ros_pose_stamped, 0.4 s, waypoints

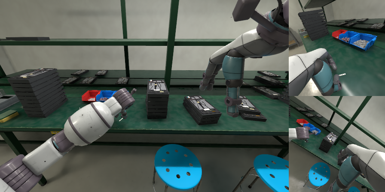R 568 -197 355, 0 0 -100, 100 0 0, 119, tips 21 -13 152, 30 130 154, 6 130 155. L 872 172 35, 31 -16 -94, -38 -92 4, 8, tips 24 -38 133, 26 -78 135, 8 -54 93. Camera 269 2 508, 88 2 -47, 2 -100 0
right_pose: {position: {x: 0.5679, y: -0.1967, z: 0.3552}, orientation: {x: 0.707, y: 0.707, z: 0.000, w: 0.001}}
right_gripper: {position: 0.1190}
right_thumb: {thumb_x: 0.0213, thumb_y: -0.0134, thumb_z: 0.1520}
right_index: {index_x: 0.0300, index_y: 0.1295, index_z: 0.1536}
right_middle: {middle_x: 0.0057, middle_y: 0.1302, middle_z: 0.1545}
left_pose: {position: {x: 0.8724, y: 0.1725, z: 0.0354}, orientation: {x: 0.966, y: -0.188, z: 0.170, w: 0.051}}
left_gripper: {position: 0.0080}
left_thumb: {thumb_x: 0.0242, thumb_y: -0.0379, thumb_z: 0.1333}
left_index: {index_x: 0.0264, index_y: -0.0782, index_z: 0.1351}
left_middle: {middle_x: 0.0084, middle_y: -0.0544, middle_z: 0.0930}

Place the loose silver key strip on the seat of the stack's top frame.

right_pose: {position: {x: 0.5680, y: -0.1965, z: 0.3552}, orientation: {x: 0.707, y: 0.707, z: 0.000, w: 0.001}}
left_pose: {position: {x: 0.8872, y: 0.1712, z: 0.0133}, orientation: {x: 0.967, y: -0.183, z: 0.169, w: 0.050}}
left_gripper: {position: 0.0079}
left_thumb: {thumb_x: 0.0242, thumb_y: -0.0378, thumb_z: 0.1333}
left_index: {index_x: 0.0263, index_y: -0.0784, index_z: 0.1352}
left_middle: {middle_x: 0.0084, middle_y: -0.0544, middle_z: 0.0938}
